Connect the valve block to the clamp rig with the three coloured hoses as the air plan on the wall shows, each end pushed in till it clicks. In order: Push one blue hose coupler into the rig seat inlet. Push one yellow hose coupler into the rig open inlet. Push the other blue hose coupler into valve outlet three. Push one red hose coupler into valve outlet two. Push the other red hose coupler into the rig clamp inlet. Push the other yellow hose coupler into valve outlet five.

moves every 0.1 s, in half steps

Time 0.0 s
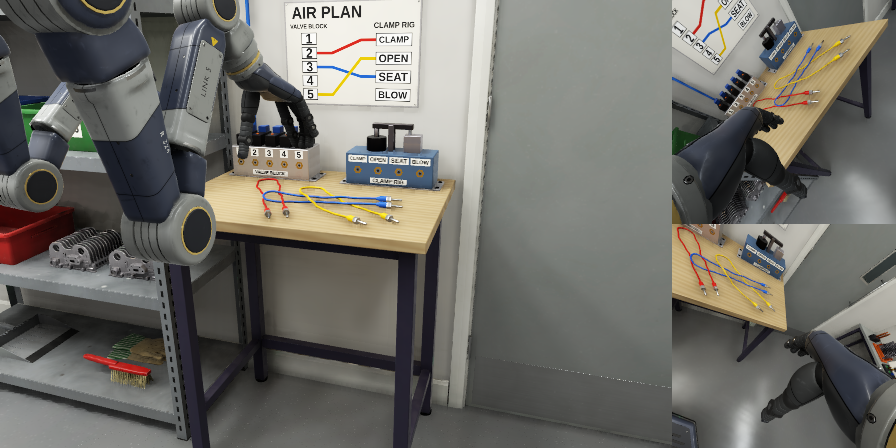C520 R473544465500600500567500574096t515488623i521606624m504606625r487607622l472604602e446559409 L409561540500600500433500426096t515512623i521394624m504394625r487393622l472396602e363561473

R499500498 L499498498
Lm500502500
Li498500500m500519499r500511501l500502501
Li496500500m500544485r500542494l502524507
Li495500500m501555462r502563467l506554496
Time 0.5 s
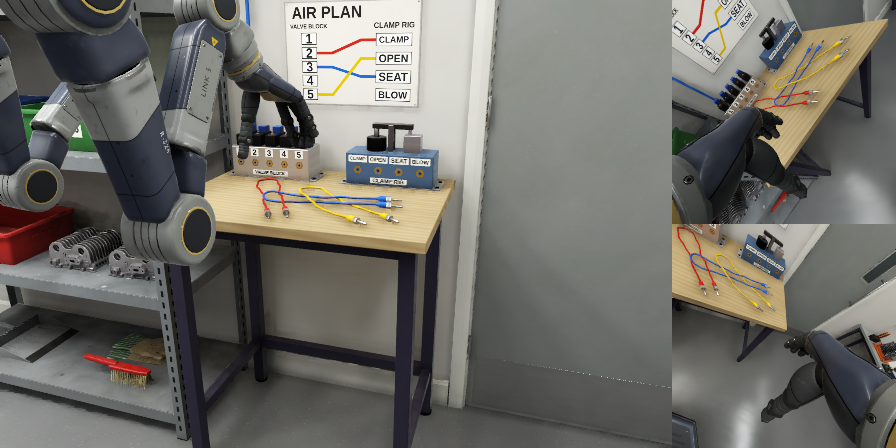C520 R473544465500600500567500574096t515488623i521606624m504606625r487607622l472604602e446559409 L409560540500600500433500426085t515512623i518395624m504429617r487424620l473412608e363561473

Lm502540457r503550448l507561468
Li498500500m502517470l505538455
Lm501504488l501511465
Lm500501494l500500486
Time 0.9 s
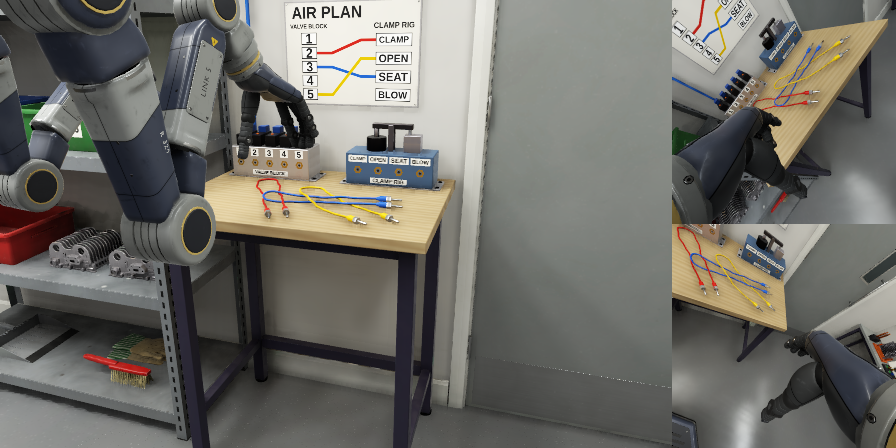C520 R473544465500600500567500574096t515488623i521606624m504606625r487607622l472604602e446559409 L409560540500600500433500426071t515512623i515395624m506457579r490460571l478462564e363561473

Lt500499500i500501500m500500495r500499495l500498494
R510500489 L504512505498496496500t500491501i500509501
R527504472 L516530517495490494500t500487501i500512501
R546512457 L522548525491482489500t500486499i500515495r500500499
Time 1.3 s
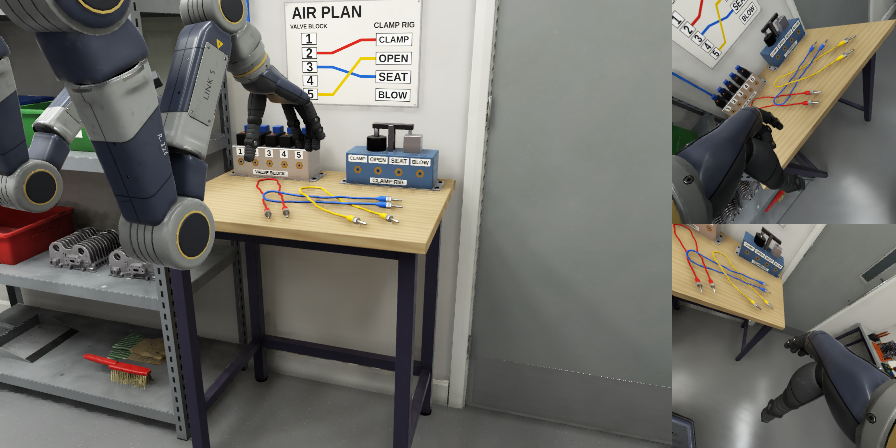C520 R477545462500600500567500574096t515488623i521606624m504606625r487607622l472604602e446559407 L411565543504600497437500422055t515502624i516406625m506456574r490459566l478461560e363561472

R562518447 L524558529489476485500t500488494i500514489
R566518443 L521566526490474483500t500487486i500514483
R565516441 L517568523491472480500t501489485i501511488
R561516446 L513566518491474480500t501489489i501510494
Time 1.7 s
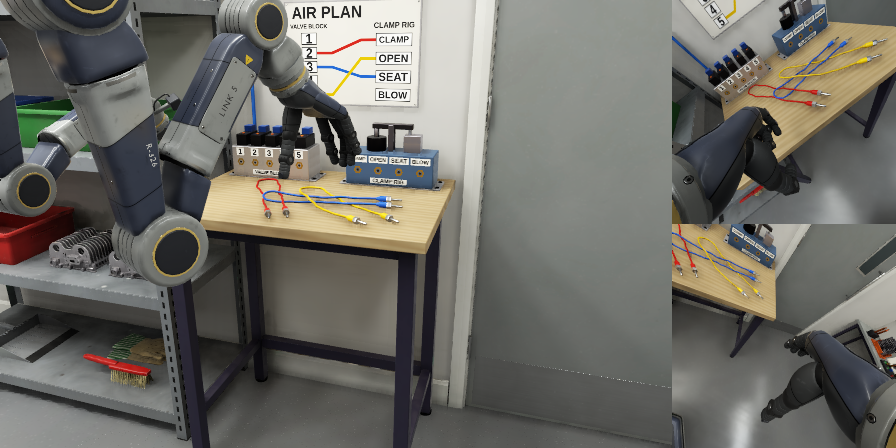C520 R492549450500600500567500574096t515488623i521606624m504606625r487607622l472604602e445561401 L416580548518598490454500411030t516485610i516424608m506456574r490460566l478461560e361562469

R553514453 L510564513492476484500t501488495i501509499
R542512463 L507556510496480486500t501491498i501505500
R532508470 L503544507497486488500t500497499i500504500
R519504480 L501528502499492494500i500502500
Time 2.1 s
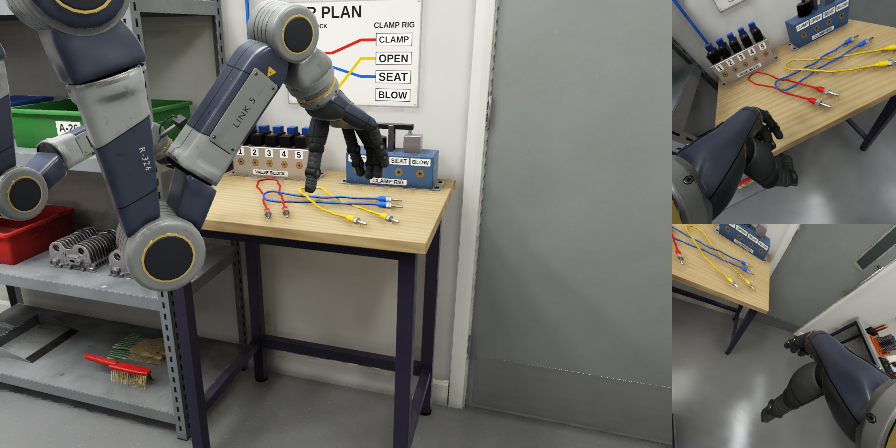C520 R501552442500600500567500574096t515488623i521606624m504606625r487607622l472604602e445561399 L418591550529595489465500406017t517476607i517432608m506456574r490460566l478461560e360562465

R507500492
L499500498500500500500t501500500
Lt501496499i501505498m500500499r500500499l500500499
Lt500497500i500500499m500499500r500501500l500501500
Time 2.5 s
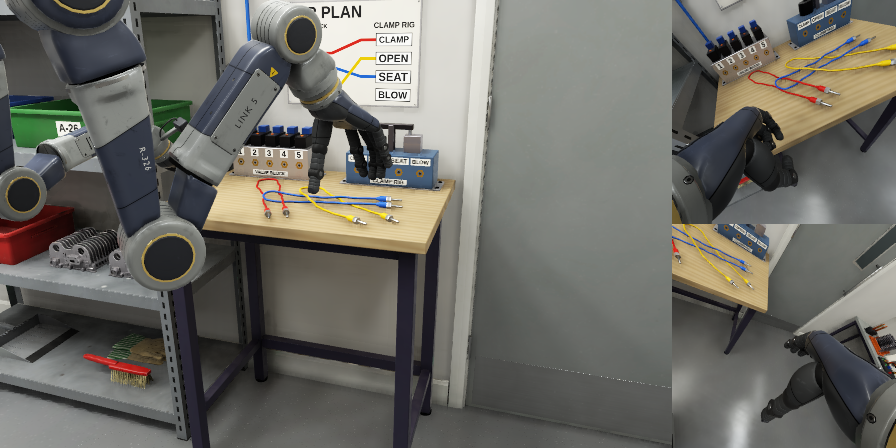C520 R501552442500600500567500574096t515488623i521606624m504606625r487607622l472604602e446561399 L419592550529595490466500406014t517475606i518435607m506456574r490460566l478461559e359562464

Lt500496499i501503499m500500499r500500499l500500499
Lt500500501i500498501m500500501r500500501l501500500
R497498497 L497496499
Li499498501
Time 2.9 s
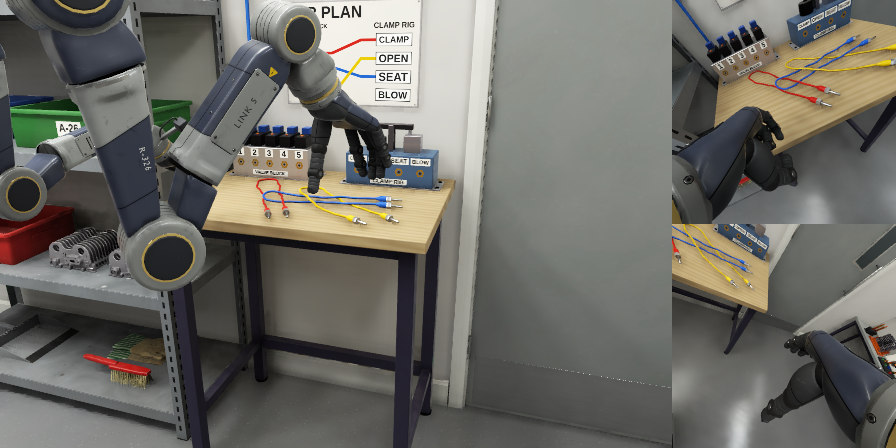C520 R501551442500600500567500574096t515488623i521606624m504606625r487607622l472604602e446561399 L418592550529595490466500406014t517474607i518433608m506456574r490460566l479461559e359562464

hold
hold
hold
B504499499
B511497498
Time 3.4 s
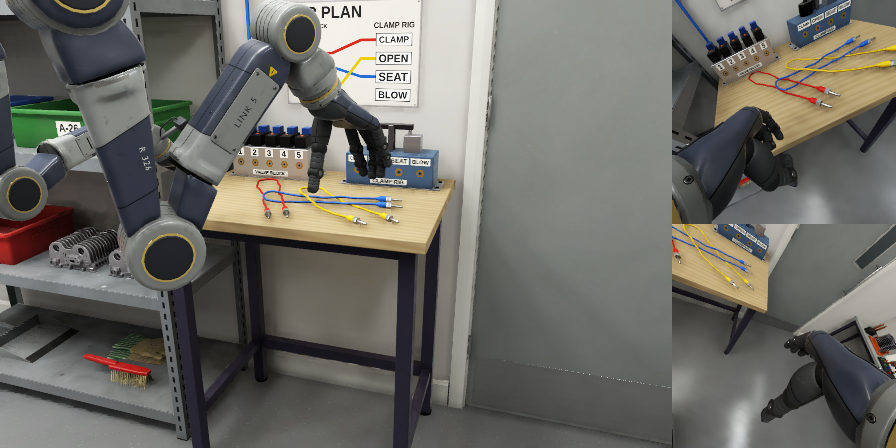C520 R502551442500600500567500574096t515488623i521606624m504606625r487607622l472604602e446561399 L419591551529595490465500406014t517474607i517433608m506456575r490460567l479461559e360562465

L502500499 B519495498
B526493497
B533490495
B539489494
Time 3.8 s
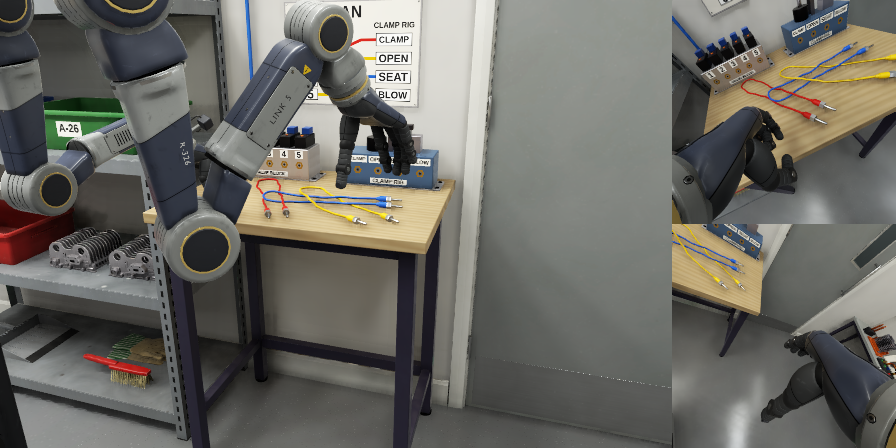C520 R514551448500600500568500573096t515488623i521606624m504606625r487607622l472604602e456561405 L432592557529595489464500407014t517474607i517433608m506456575r490460567l479461559e370562471

B544488494
B548486494
B552485493
B555485492
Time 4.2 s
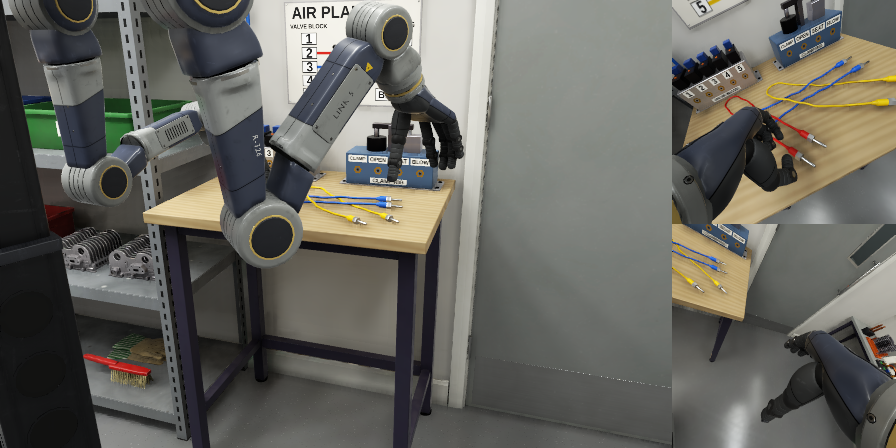C520 R534551457500600500570500572096t515488623i521606624m504606625r487607622l472604602e474561415 L455592568529595489462500407014t517474607i517433608m506456575r490460567l479461559e390562483

R501500497 B557484492
B558483492
B558484492
B557484492
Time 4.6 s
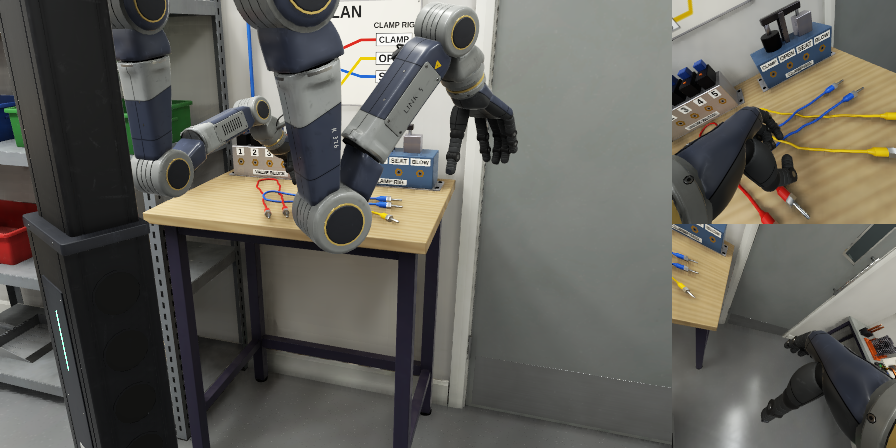C520 R558552467500600500572500570096t515488623i521606624m504606625r487607622l472604602e497561427 L482592581528595488460500408014t517474607i517433608m506456575r490460567l479461559e415562497

B555484492
B552485493
B549487494
B544488494
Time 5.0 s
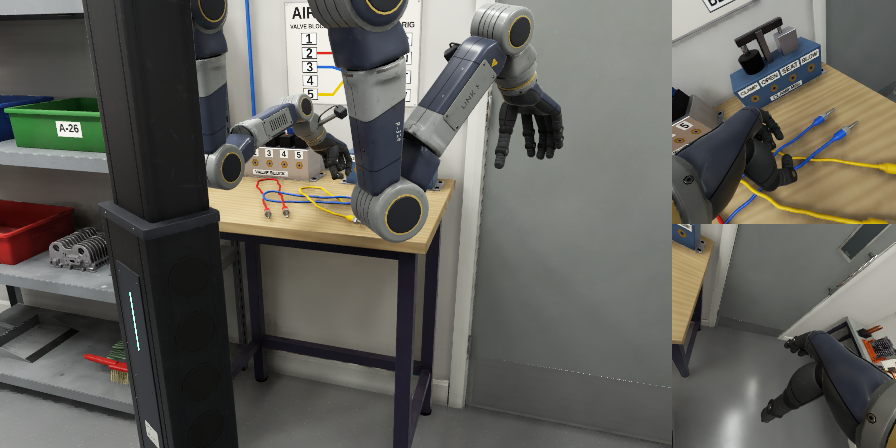C520 R580552476500600500573500568096t515488623i521606624m504606625r487607622l472604602e518561437 L506592591528595487458500409014t517474607i517433608m506456575r490460567l479461559e438562508

B538489494
B532491495
B526493497
B519495498
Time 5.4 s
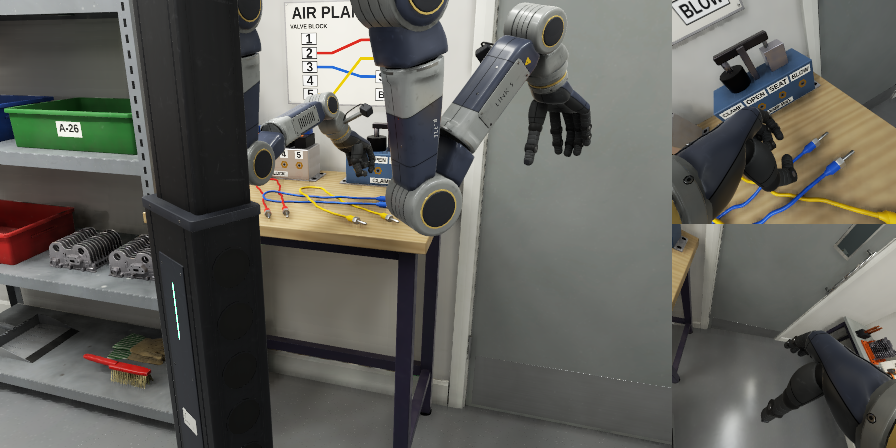C520 R593552481500600500574500567096t515488623i521606624m504606625r487607622l472604602e532561443 L520592597528595487457500410014t517474607i517433608m506456575r490460567l479461559e452562516

B512497498
B505498499
hold
hold
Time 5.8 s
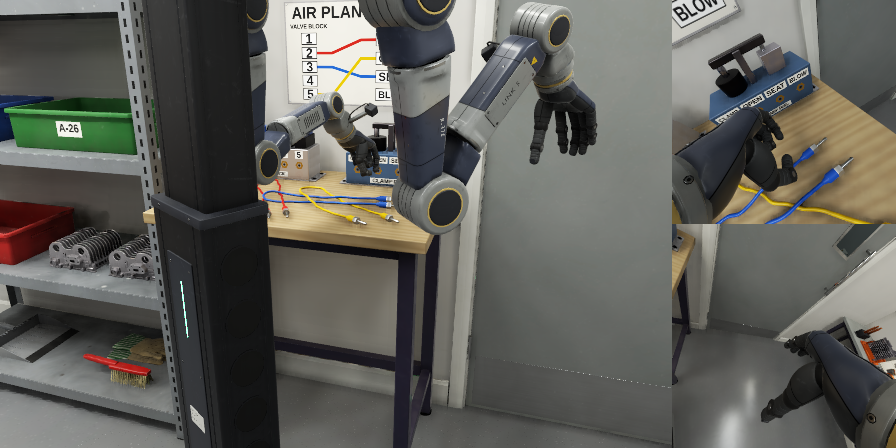C520 R594551481500600500574500567096t515488623i521606624m504606625r487607622l472604602e535561444 L522591597528595487457500410014t517474607i517433608m506456575r490460567l479461559e455562517

hold
hold
hold
L508514498500502500500t500499500
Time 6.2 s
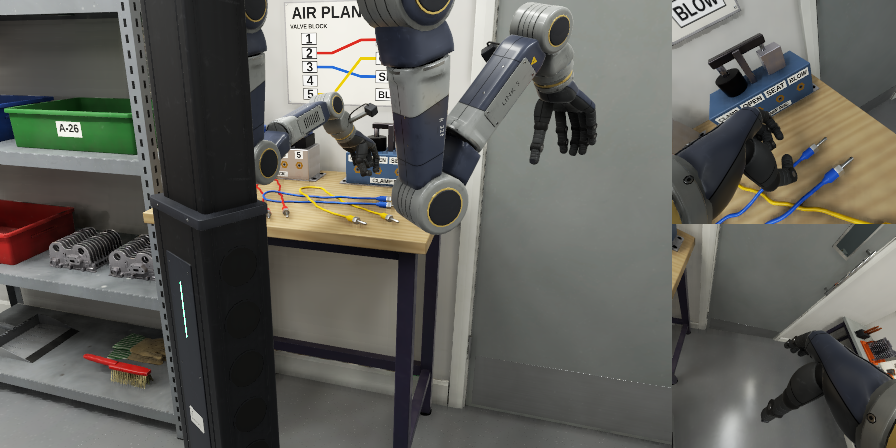C520 R594552481500600500574500567096t515488623i521606624m504606625r487607622l472604602e535561444 L523592597528595487457500410014t517474607i517433608m506456575r490460567l479461559e455562517

L512530493500504500500
L517536493500506500500
L521540492500508500500
L521542492502508499500
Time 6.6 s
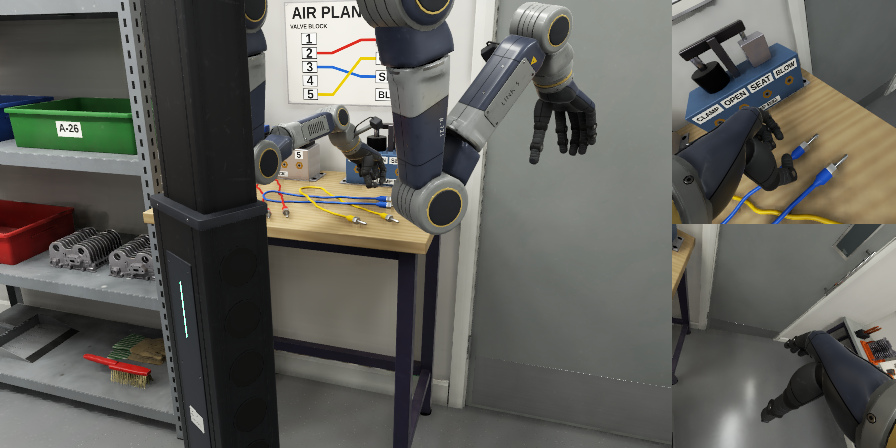C520 R594551481500600500574500567096t515488623i521606624m504606625r487607622l472604602e535561444 L527601596527595485452500412013t517473607i517433608m506456575r490460567l479461559e456562518

L518540492502508499500
L514538492
L512534493499502498500
L509526495
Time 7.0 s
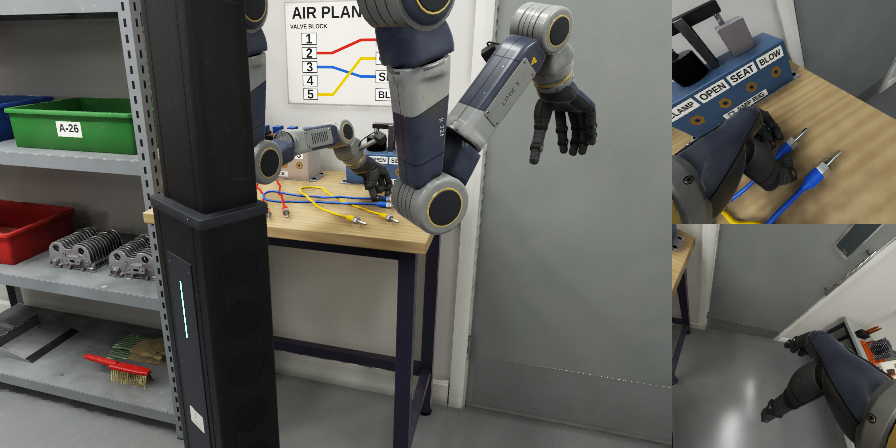C520 R594551481500600500574500567096t515488623i521606624m504606625r487607622l472604602e535561444 L530609595527595484449500414013t517473607i517433608m506456575r490460567l479461559e456562518

L505516497
hold
hold
Lt500496500i500504500
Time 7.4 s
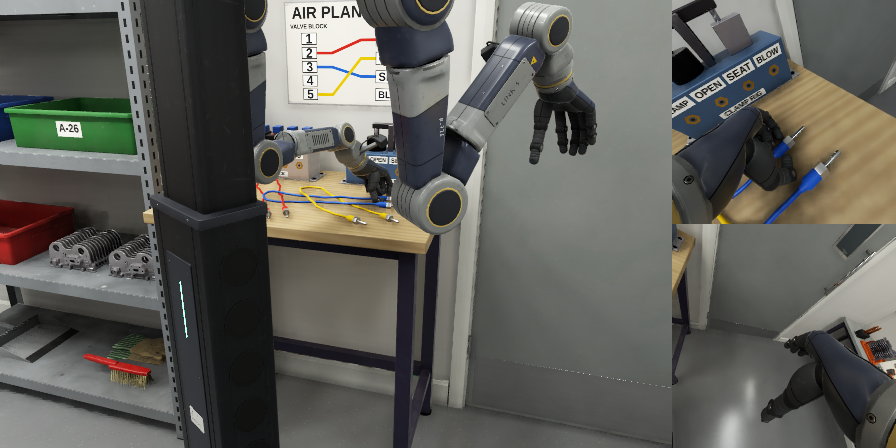C520 R594551481500600500574500567096t515488623i521606624m504606625r487607622l472604602e535561444 L531610595527595484449500414013t517473607i517433608m506456575r490460567l479461559e456562519

Li500505500
Lt500497500i501505500
Lt500502500i501505500
Lt500501500i500501500
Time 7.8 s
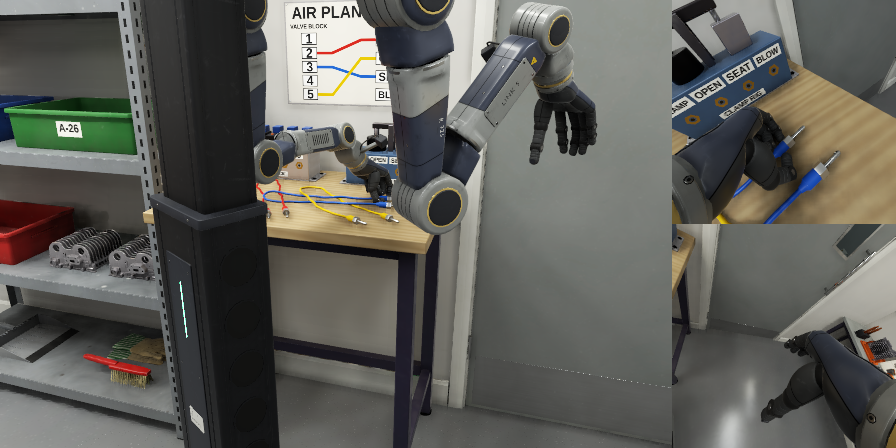C520 R594551481500600500574500567096t515488623i521606624m504606625r487607622l472604602e535561444 L531610595527595484449500414009t518472606i518438608m506456575r490460567l479461559e456562519

Lt500497498i500503498m500500499r500500499l500500499
L498502497t501492497i501505496m500500497r500500497l500500497
L498498497t501491497i502508496
L496490498i501506497m500500497r500500497l501500497
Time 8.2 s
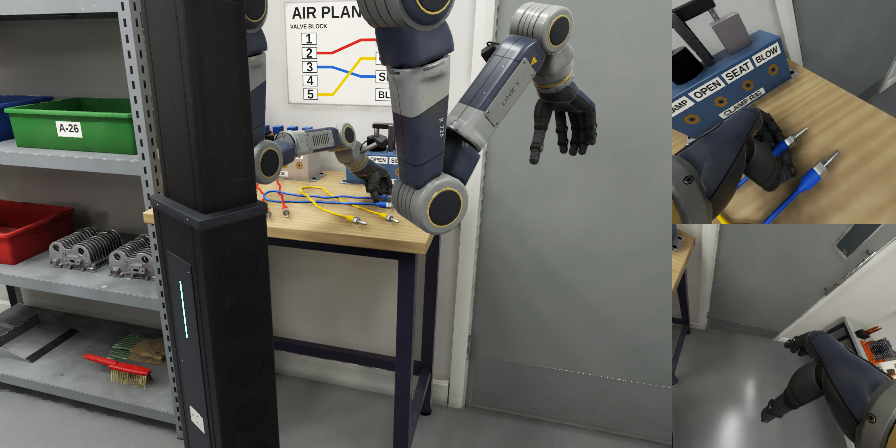C520 R594551481500600500574500567096t515488623i521606624m504606625r487607622l472604602e535561444 L531610594527595484449500414005t518469605i519441606m506456572r490460564l479461557e456562518

L497480499t500494498i500505499m500500497r500500497l501499498
L498474501t500496499i500503500m500500497r500500497l501499498
L499482498t500498499m500500497r500500497l500500498
Lm500500497r500500497l500500498
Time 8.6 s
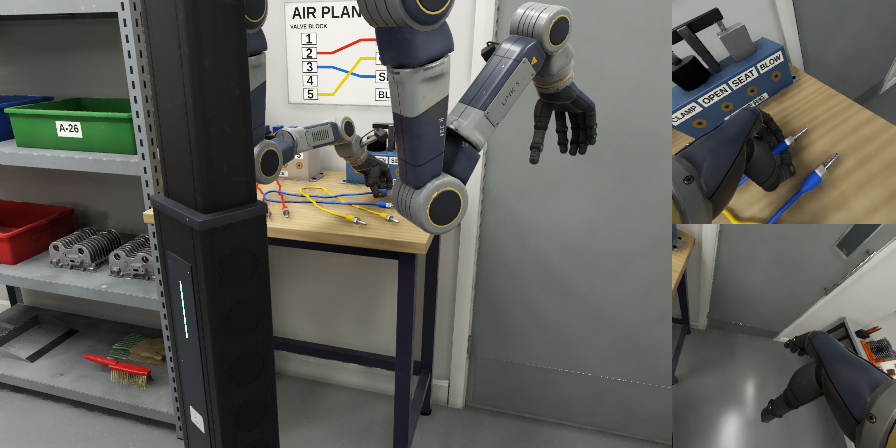C520 R594551481500600500574500567096t515488623i521606624m504606625r487607622l472604602e535561444 L531606594527595484449500414005t518468606i518440608m506456568r491460560l479460554e456562518

Lm500500497l500500498
Lm500500497r499499498l500499498
L498496501t500497498i501505498m500499498
L498486501500494500500t501493497i502508496r500498499
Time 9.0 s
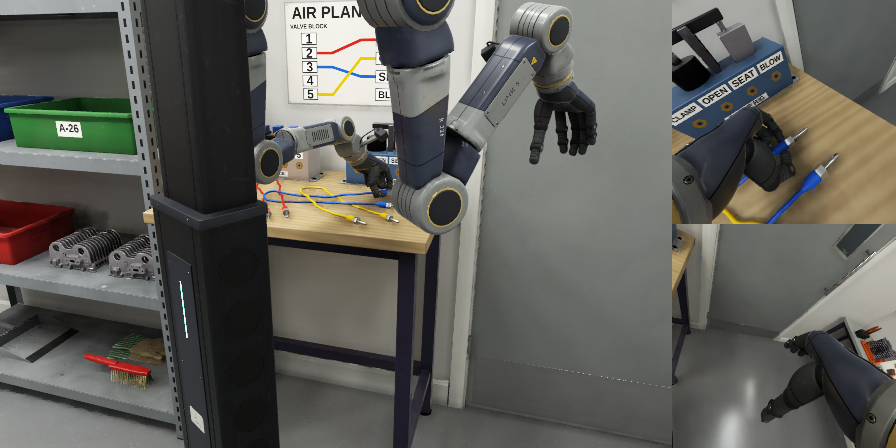C520 R594551481500600500574500567096t515488623i521606624m504606625r487607622l472604602e535561444 L531606595527595484450500414005t518468606i518440608m506456564r490459558l479459552e456562518

L501476502498486501500t501491496i502510495m500499499
L502474499498478504500r500499499l500499499
L500474500498470504500t501489495i501511495m500500499r499499499
L500476500497464502500t502488494i502512494
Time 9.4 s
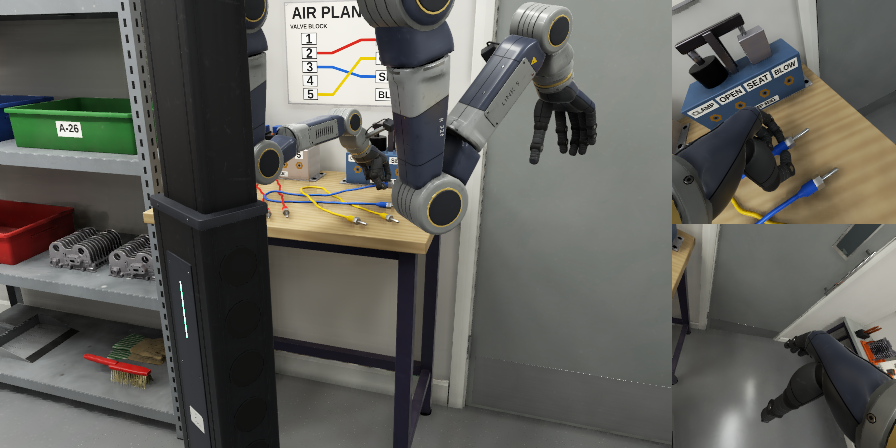C520 R594551481500600500574500567096t515488623i521606624m504606625r487607622l472604602e535561444 L531601595528595488467497406004t517467606i518441607m506455563r490458557l478458551e456562518

L500478500495462503500t502485493i502514493r500499499
L502478499495464503500t502488494i502512494m500500499r500499499
L502478499497464502500
L501478502496464500500
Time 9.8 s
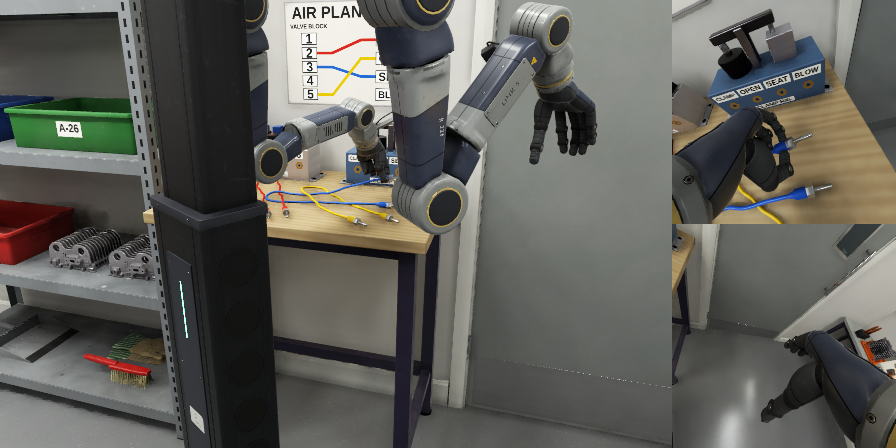C520 R594551481500600500574500567096t515488623i521606624m504606625r487607622l472604602e535561444 L532596595529595493495494400003t516467606i520442608m506455563r490457556l478458551e458562519

L499480503494464501500t504486492i500514492
L500484504494464501500t504486493i501513493
L503484505494464501500t504490495i501510495
L504484507496464500500
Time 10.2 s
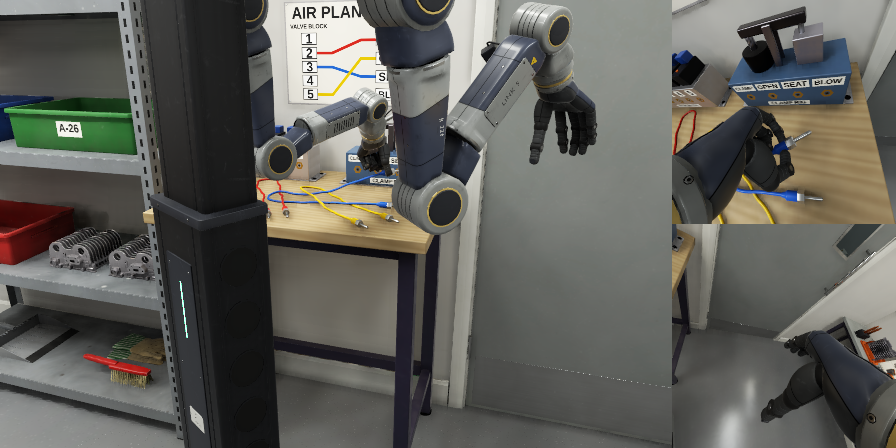C520 R594551481500600500574500567096t515488623i521606624m504606625r487607622l472604602e535561444 L532592597530595497523489403003t517467606i520442608m506455562r490457556l478458551e463561523

L504488507496464500500
L503494510495464499500
L504500511495464499500
L506506510495464499500
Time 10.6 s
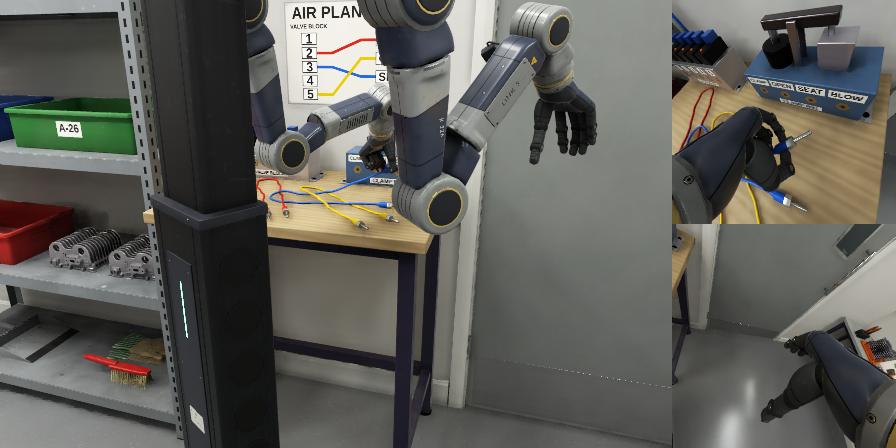C520 R594551481500600500574500567096t515488623i521606624m504606625r487607622l472604602e535561444 L534592599532595502549485414003t518467606i521442608m506455562r490457556l478458551e470559527

L505508509495464499500
L505510509495464499500
L505510509496464498500
L505510509496464498500
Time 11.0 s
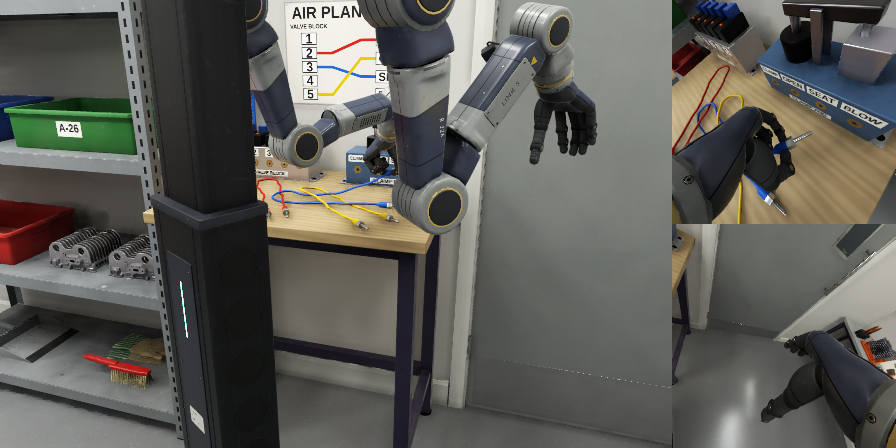C520 R594551481500600500574500567096t515488623i521606624m504606625r487607622l472604602e535561444 L535594602532594507570481432003t518467606i521442608m506455562r490457556l478458551e477556530

L503508510495464496500
L504508511497464495500
L505512513496464498500
L505512513496464498500
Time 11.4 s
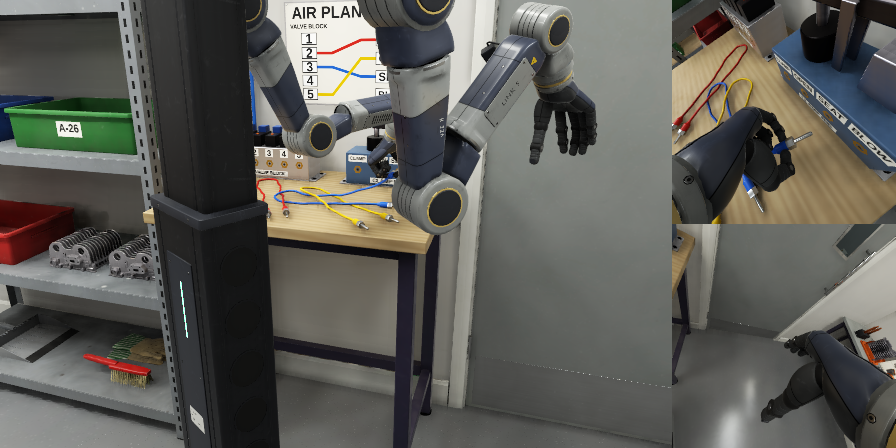C520 R594551481500600500574500567096t515488623i521606624m504606625r487607622l472604602e535561444 L537597605532594513586477454003t518467606i521442608m506455562r490457556l478458551e484552534

L505510516497466495500
L506510518498476497500t504489495i500511494
L504510519499484498500
L502506511
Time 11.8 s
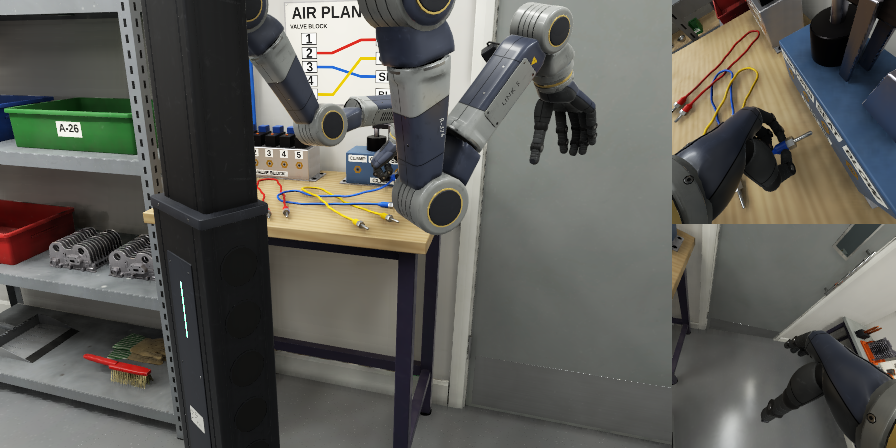C520 R594551481500600500574500567096t515488623i521606624m504606625r487607622l472604602e535561444 L538600609531593517592475470003t519467606i520442608m506455562r490457556l478458551e490547538

hold
hold
hold
hold
hold
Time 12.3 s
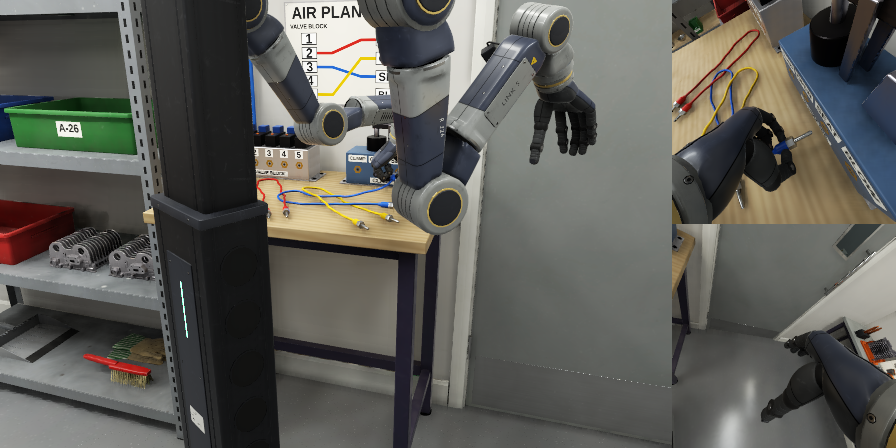C520 R594551481500600500574500567096t515488623i521606624m504606625r487607622l472604602e535561444 L538600609531593517592475470003t519467606i520442608m506455562r490457556l478458551e490547538

hold
hold
hold
hold
Lt502489494i500511493
